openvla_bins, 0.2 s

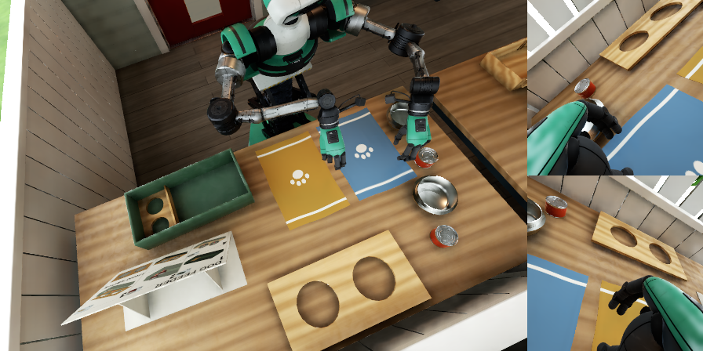R 258 -64 914, 22 40 89, 11 89 -43, 46, tips 15 16 124, 24 77 125, 6 77 125, -10 40 66, -21 39 60. L 475 -91 908, -1 44 90, -10 -90 43, 46, tips 15 -16 125, 24 -77 125, 6 -77 125, -10 -40 66, -21 -39 59. Base. Camera 1733, -10 -43 -90

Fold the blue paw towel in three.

128 128 128 128 128 128 121 128 128 128 128 128 128 128 128 128 128 128 128 128 128 128 128 128 128 128 128 128 123 128 128 128 128 128 128 128 128 128 128 128 128 128 128 128 115 93 148
